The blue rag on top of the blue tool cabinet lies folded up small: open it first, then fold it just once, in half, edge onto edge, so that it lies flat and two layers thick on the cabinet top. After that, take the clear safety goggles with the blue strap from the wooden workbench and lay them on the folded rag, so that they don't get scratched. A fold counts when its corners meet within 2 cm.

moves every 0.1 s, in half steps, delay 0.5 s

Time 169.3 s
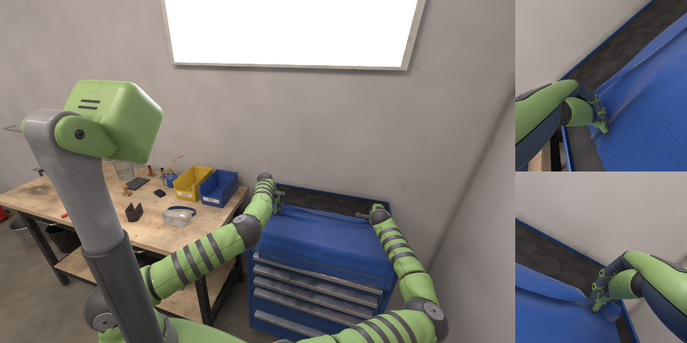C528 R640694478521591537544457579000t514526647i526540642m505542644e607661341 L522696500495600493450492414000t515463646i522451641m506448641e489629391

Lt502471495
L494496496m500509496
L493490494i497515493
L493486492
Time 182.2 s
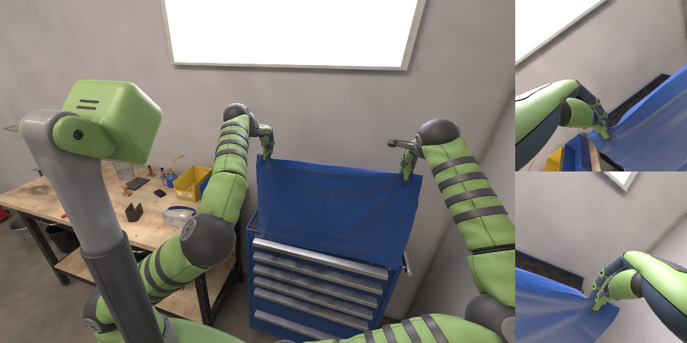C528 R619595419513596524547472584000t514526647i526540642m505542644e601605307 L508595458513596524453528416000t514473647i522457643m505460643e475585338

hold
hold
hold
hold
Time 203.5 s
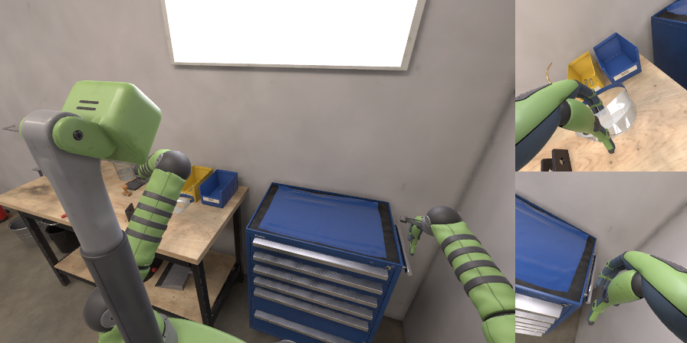C528 R639663410504600507548492587050t514508646i523574644m506573644e608628290 L387675498499600495475495403052t515492647i523425644m506423644e435583411

hold
L513498495e518504495
L534496489500502500500
L566492481500506500500
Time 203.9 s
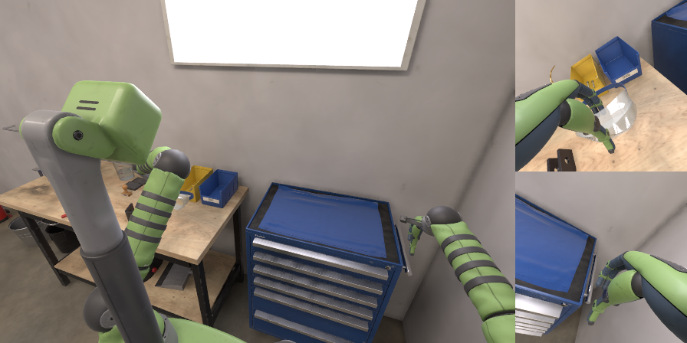C528 R639663410504600507548492587050t514508646i523574644m506573644e608628290 L387672498499600495475495403052t515492647i523425644m506423644e435582410

L593488475500508500500
L613486470500510500500
L626484467500510500500
L630484465500510500500e573496432
L631484467500510500500e573502432
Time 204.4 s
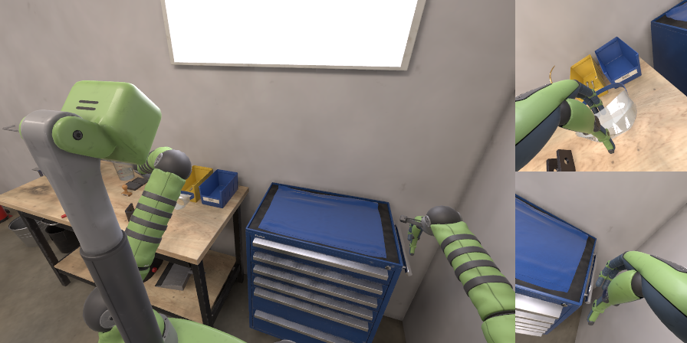C528 R639663410504600507548492587050t514508646i523574644m506573644e608628290 L390671498499600495474495404052t515492647i523425644m506423644e439582408

L632486469500510500500e569506435
L633486473500510500500e564510437
L634488475499510498500e561512441
L633490479499512498500
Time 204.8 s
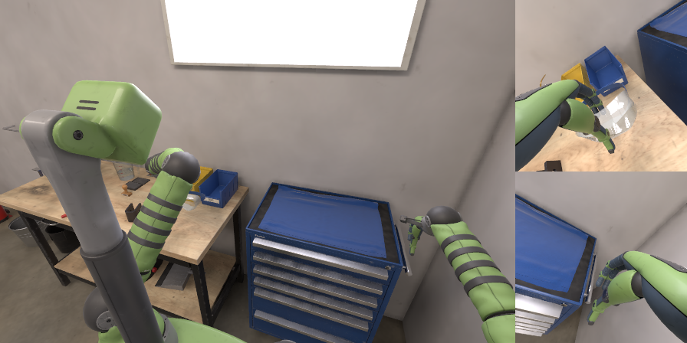C528 R639663410504600507548492587050t514508646i523574644m506573644e608628290 L408669493498600495469495405052t515492647i523425644m506423644e449580397

L635492483499512498500
L634496487500512500500
L636496491500510500500
L637498495500510500500
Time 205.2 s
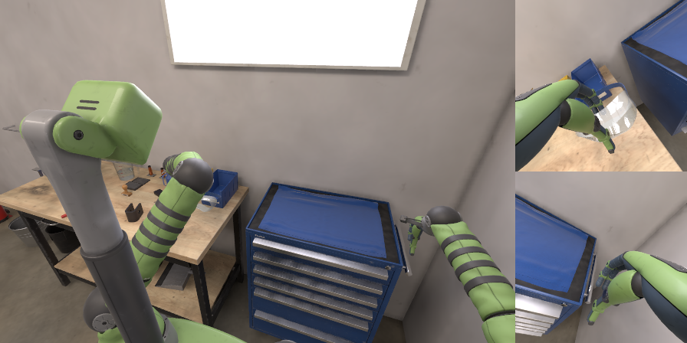C528 R639663410504600507548492587050t514508646i523574644m506573644e608628290 L430667488498600495464495407052t515492647i523425644m506423644e460581387

L637500499502510499500e548540475
L636502502501510497500e546544480
L636502504501510497500e544546487
L636502504499510498500
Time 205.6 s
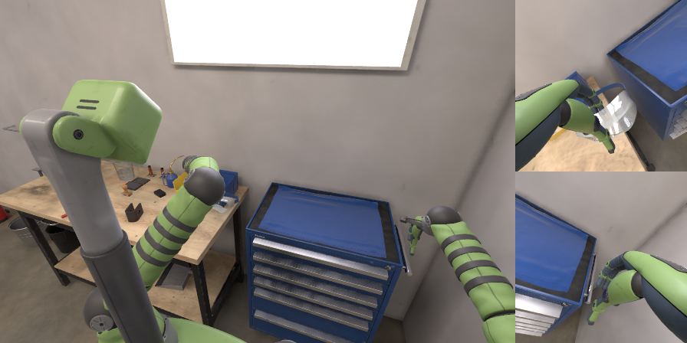C528 R639663410504600507548492587050t514508646i523574644m506573644e608628290 L452666486497600495458495409052t515492647i523425644m506423644e468584379

L636502504500510500500
L634502505500510500500
L634502505502510499500
L634502505501512497500
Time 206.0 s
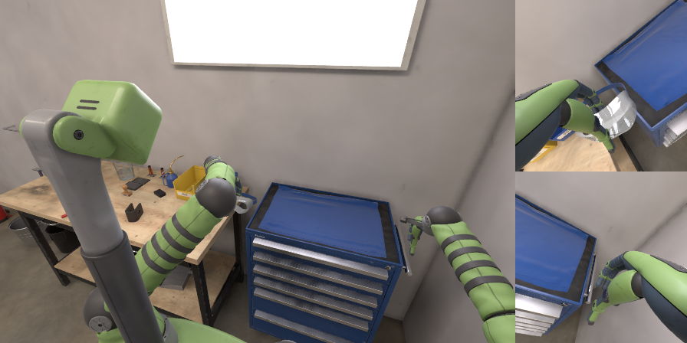C528 R639663410504600507548492587050t514508646i523574644m506573644e608628290 L474667486497600496453495412052t515492647i523425644m506423644e475590376

L636502504501512497500
L636502504501512497500
L634502505500510500500
L634502505502510499500
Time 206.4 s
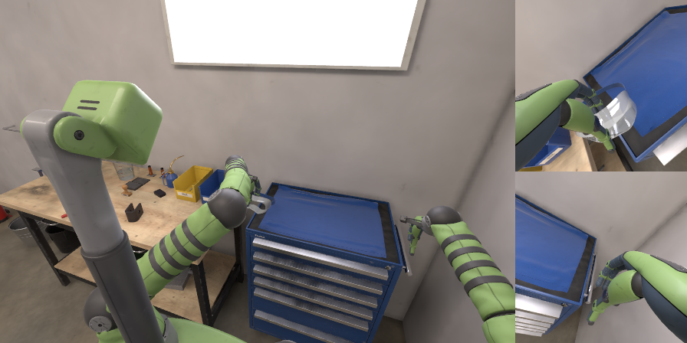C528 R639663410504600507548492587050t514508646i523574644m506573644e608628290 L497667487497600495448494415052t515492647i523425644m506423644e481598376

L634502505502510499500
L630508504501510497500
L608528504501508497500
L578554502499506498500
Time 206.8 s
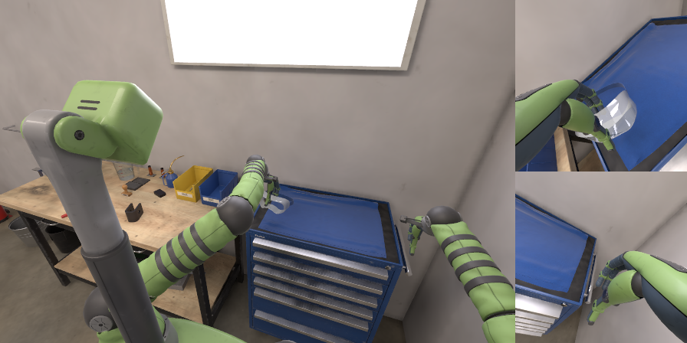C528 R639663410504600507548492587050t514508646i523574644m506573644e608628290 L519668488497600496443495418052t515492647i523425644m506423644e484605379

L543570501
L517572500
L504560499
L497544499t501490501i500509499
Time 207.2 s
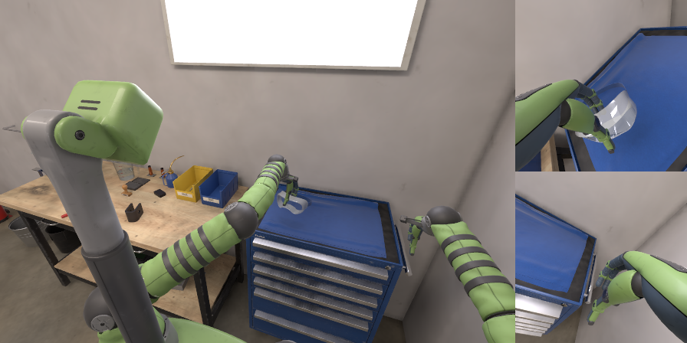C528 R639663410504600507548492587050t514508646i523574644m506573644e608628290 L541669488496600496438495421052t515492647i523425644m506423644e486616387

L497524499
hold
hold
hold
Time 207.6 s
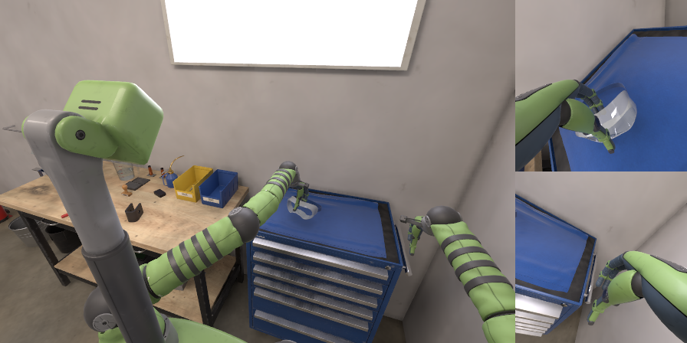C528 R639663410504600507548492587050t514508646i523574644m506573644e608628290 L549680489496600496437494423052t515492647i523425644m506423644e488623389

hold
Lt501488501i500509498m499508498
Lt500494501i500505499m500504499
L497498497t500501500i499500500m500499500
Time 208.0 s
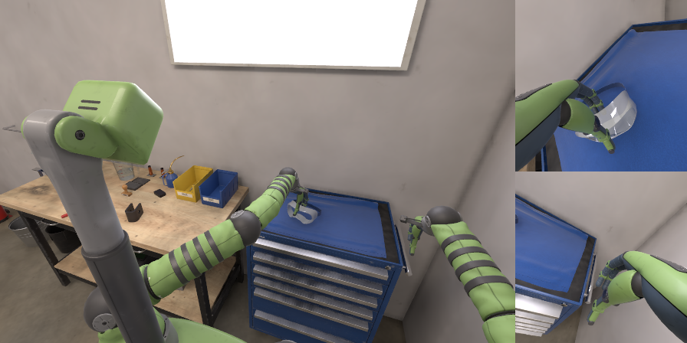C528 R639663410504600507548492587050t514508646i523574644m506573644e608628290 L549684489497600496437495423053t515492646i523425644m506424644e488624389

Li500499500
Lt500501500i500498500m500498500
Lt500502500i500497500m500498500
Lt500503500i500497500m500497500
Lt500504500i500497500m500497500
hold
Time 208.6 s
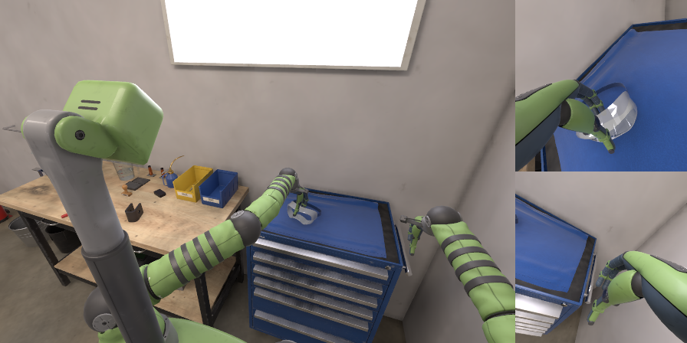C528 R639663410504600507548492587050t514508646i523574644m506573644e608628290 L549684489497600496437495423053t515493646i523426644m506424644e488624389

Lt500506499i500494500m500496500
Lt500510498i500489500m500491500
Lt500509498i500491500
Lt500505498
hold
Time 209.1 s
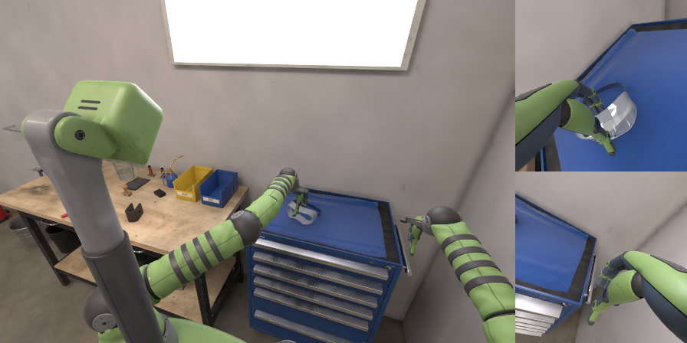C528 R639663410504600507548492587050t514508646i523574644m506573644e608628290 L549684489497600496437495423061t515497646i523422644m507420644e488624389

hold
L497488499t501501500
L497472499
L496448500t500502500i500498500m499499500
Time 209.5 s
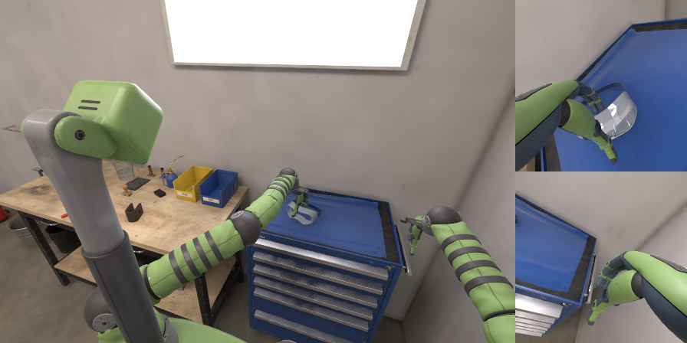C528 R639663410504600507548492587050t514508646i523574644m506573644e608628290 L549684489497600496437495423080t515506644i523412644m507411644e488624389

L495424498
L481410490m500498499
L461408476502498499500
L432420462502496499500m500499500
L407440446504494499500
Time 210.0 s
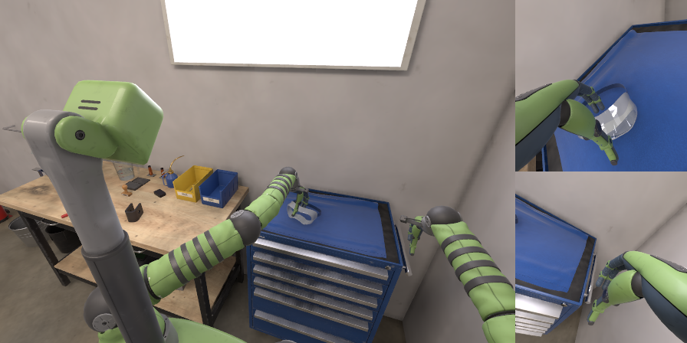C528 R639663410504600507548492587050t514508646i523574644m506573644e608628290 L549681489497600496437495423081t515507644i523412644m506411644e488623389

L389458438504494499500e502426392
L378470431502492499500
L375472430502492499500
L375474430502492499500
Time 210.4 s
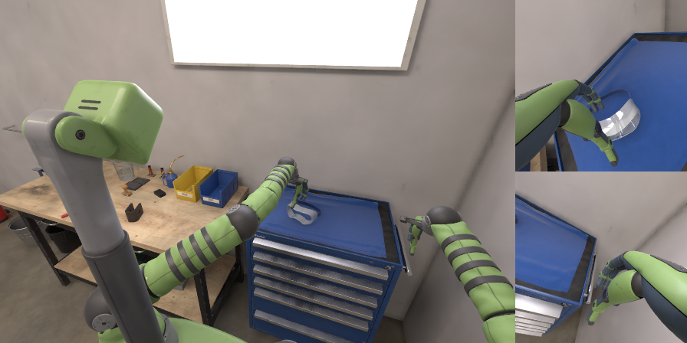C528 R639663410504600507548492587050t514508646i523574644m506573644e608628290 L545668486497600497438496422084t515508644i523410644m506409643e487614384

L378474431504492499500
L381476434502494499500
L397478443502494499500
L419484456
